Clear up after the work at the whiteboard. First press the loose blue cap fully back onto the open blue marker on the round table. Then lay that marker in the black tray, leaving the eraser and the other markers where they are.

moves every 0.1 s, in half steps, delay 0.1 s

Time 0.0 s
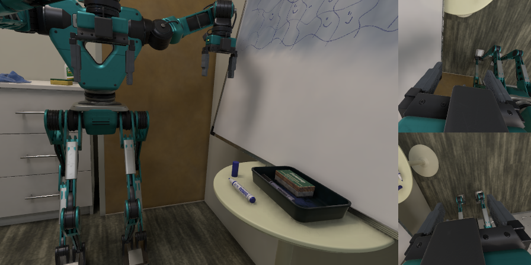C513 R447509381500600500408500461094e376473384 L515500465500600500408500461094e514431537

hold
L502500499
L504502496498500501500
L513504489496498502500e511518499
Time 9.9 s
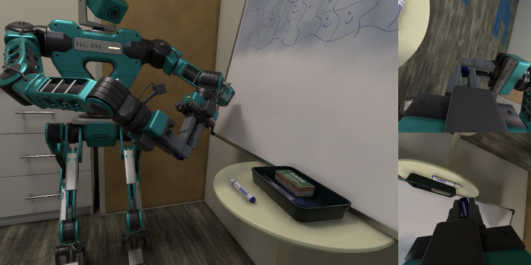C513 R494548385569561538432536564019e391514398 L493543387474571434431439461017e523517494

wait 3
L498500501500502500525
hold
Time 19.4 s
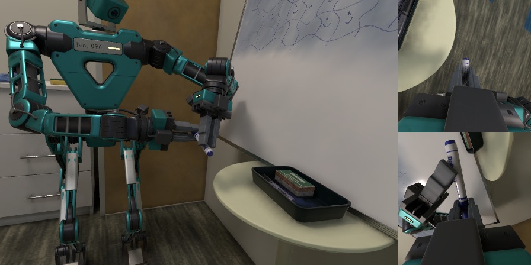C513 R500539409591509540481596520018e381537413 L506543390491587452417467455015e525511487

hold
hold
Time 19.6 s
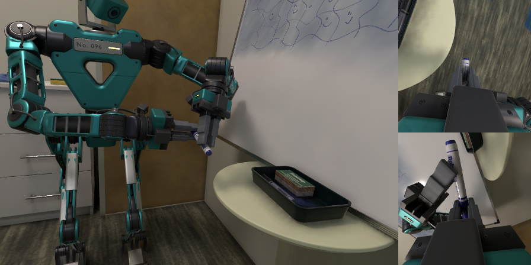C513 R500539409591509539481596520018e381538413 L506543390491588453417467455015e525510487

R499500503502498499522
hold
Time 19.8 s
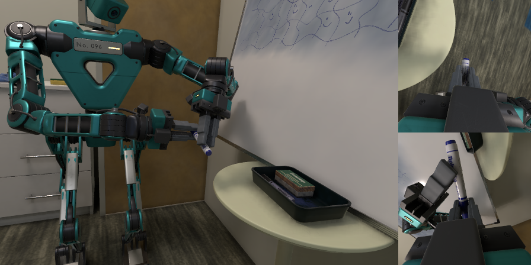C513 R500539409591509539481596520018e381538413 L506543390491588453417467455015e525510487

hold
R497500504500500500500
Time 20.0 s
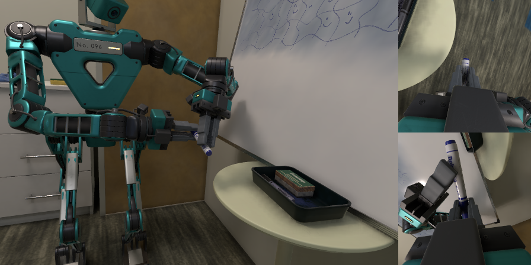C513 R500539409591509540482596521020e381538413 L506543390491588453417467455015e525510487

R499500503
hold
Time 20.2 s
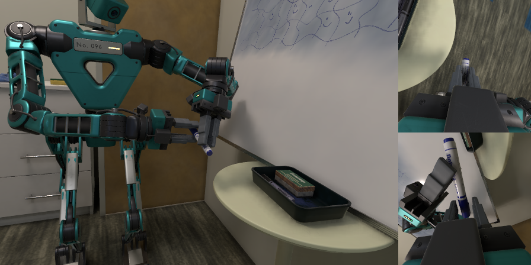C513 R500539410591509540482596521033e381538413 L506543390491587452417467455015e525510487

R496498497
R476498487
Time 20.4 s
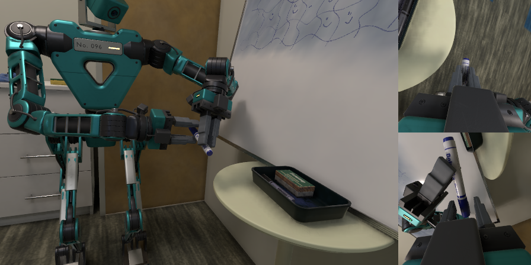C513 R500539410591509540482596521040e381538413 L506543390491587452417467455015e525510487

R454496478
R438494473
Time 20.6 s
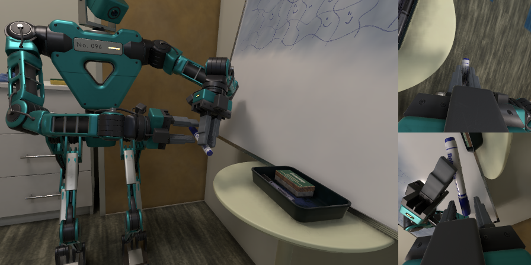C513 R498538409591509540481596521040e379538413 L506543390491587452417467455015e525510487

R434494470 L504500498
R446496476 L524504490497502495500
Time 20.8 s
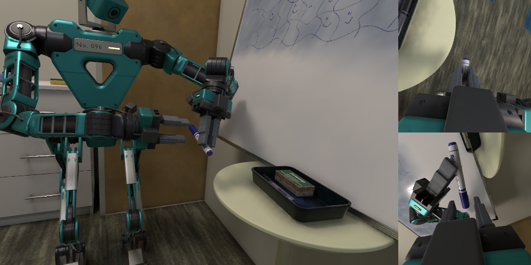C513 R491538406591509540481596521040e372540411 L506543390491587452417467455015e525510487

R462496485 L547508481497504490500
R480498492 L569514473496506487500
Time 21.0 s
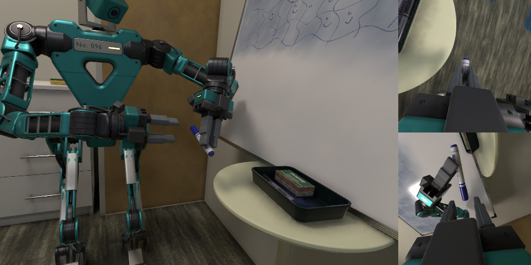C513 R484537403591509540481596521040e367540410 L508543389492587452416468456015e525510487

L582516466494508483500
L590518465493508481500
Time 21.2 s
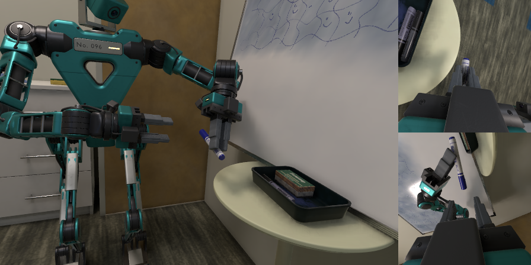C513 R482537402591509540481596521040e365541409 L516545386495587451414472458015e525510486

L591516464492508479500
L593516463495508480500
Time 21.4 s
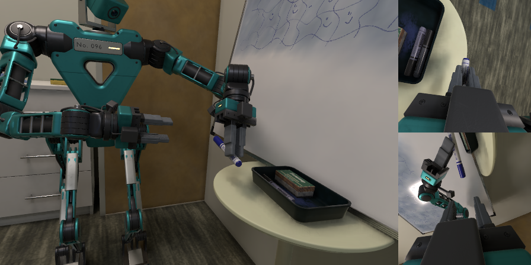C513 R482537402591509540481596521040e365541409 L526547382499586449411477462015e524510483

L592516461495508480500
L590516460492508479500
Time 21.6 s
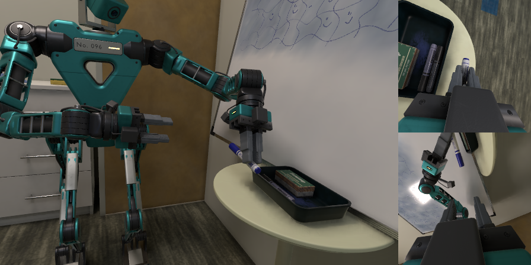C513 R482537402591509540481596521040e365541409 L536549378504585447408482466015e523510480

L589516463492508479500
L582514466494506483500
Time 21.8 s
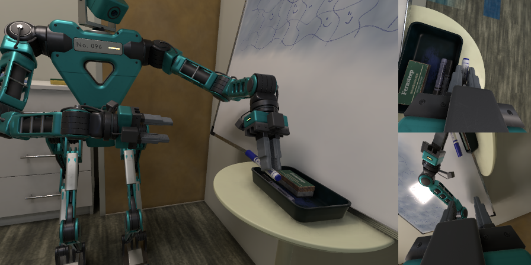C513 R482537402591509540481596521040e365541409 L546550374508583444406488469015e522510475

L572512469495506485500
L556508477496504487500
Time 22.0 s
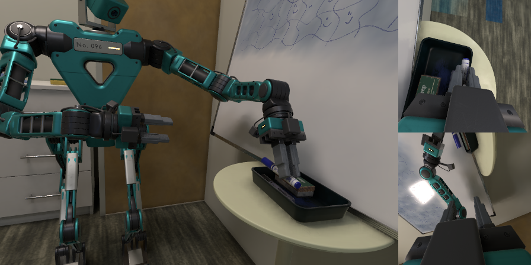C513 R482537402591509540481596521040e365540409 L555552370511581442404494472015e520509469

L539504485497502490500
L521500492
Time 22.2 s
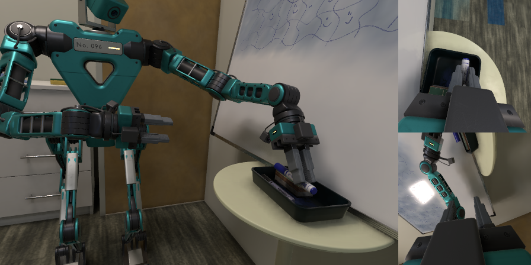C513 R482537402591509540481596521040e365540409 L561553367514579441403498474015e518508464

L505500497499500498500
hold
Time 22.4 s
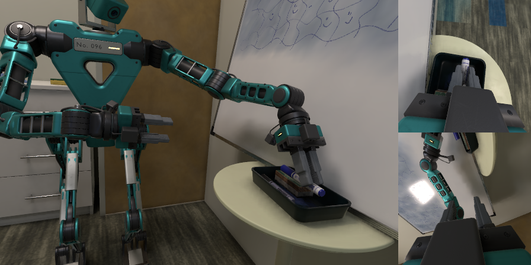C513 R482537402591509540482596521040e365540409 L564553366515579440403500474015e517507462

hold
L500520500
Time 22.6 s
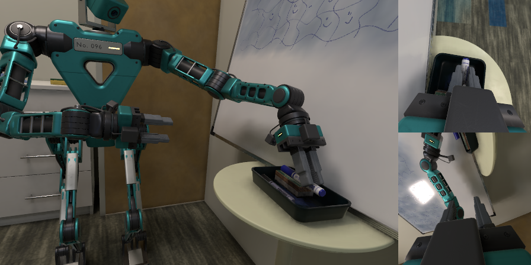C513 R482537402591509540482596521040e365540409 L564554366516578440403500474015e517507462

L500540500
R500500500 L499548498
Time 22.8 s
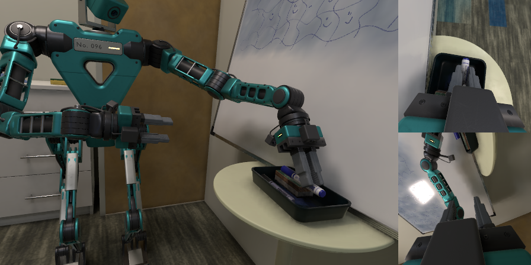C513 R482537402591509540482596521040e365540409 L564555366516578440403500474015e516507461

L499544498
L500536500
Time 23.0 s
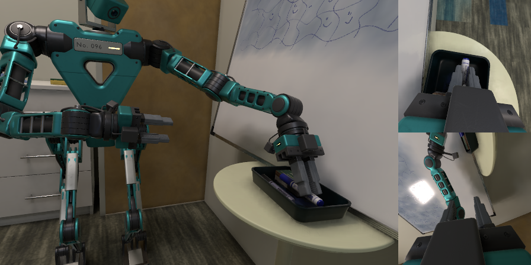C513 R482537402591509540481596521040e365541409 L564559366516578440403500475015e515509460

L500524500
L500512500
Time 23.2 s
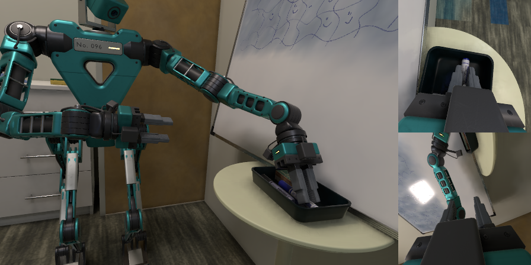C513 R482537402591509540482596521040e365540409 L564565366516578440403500475015e513510458

hold
hold
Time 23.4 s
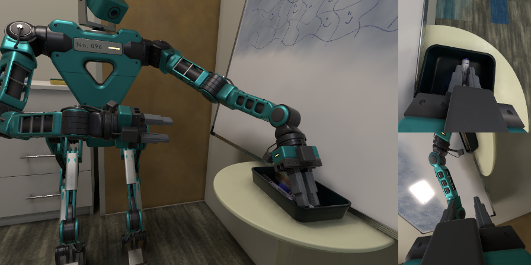C513 R482537402591509540482596521040e365540409 L564566366516579440403500474015e513510457

L500502500500498500520
hold
